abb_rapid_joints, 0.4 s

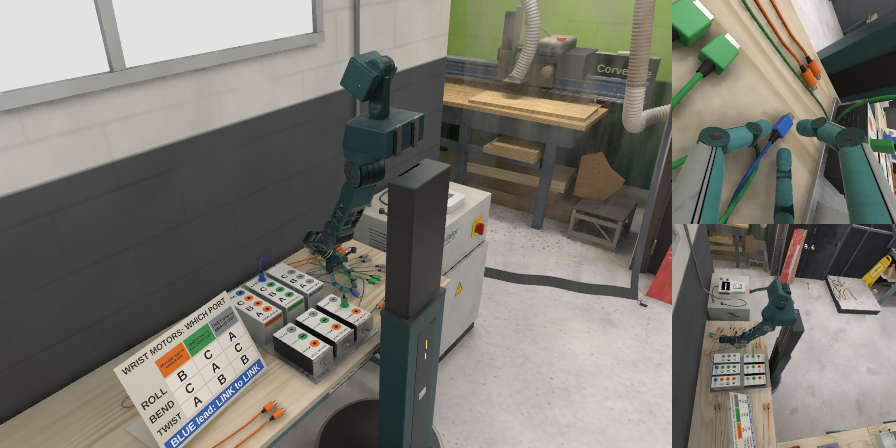R joints 21 23 40 -38 -90 -137, 263 -164 31, -80 17 -58, -11 91 41, 34, tips 0 -25 152, 22 13 152, -22 13 153. Torso joints 826. Base. Camera -778 1187 1252, 56 -68 -48, -78 -63 -2
MoveAbsJ [21.0,23.4,39.9,-38.3,-89.6,-136.8], vmax, fine, tool0;
g_MoveTo 33.9;
Set_thumb [0.0,-25.5,152.4];
Set_index [21.8,12.6,152.3];
Set_middle [-21.8,12.6,152.5];
Set_torso [826.0];
Set_base [0.0,0.0,0.0];

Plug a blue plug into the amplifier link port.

MoveAbsJ [21.3,20.7,44.2,-38.4,-90.7,-138.0], vmax, fine, tool0;
g_MoveTo 34.6;
Set_thumb [0.0,-25.4,152.1];
Set_index [21.8,12.9,152.3];
Set_middle [-22.5,13.2,151.9];
Set_base [0.1,0.0,0.0];
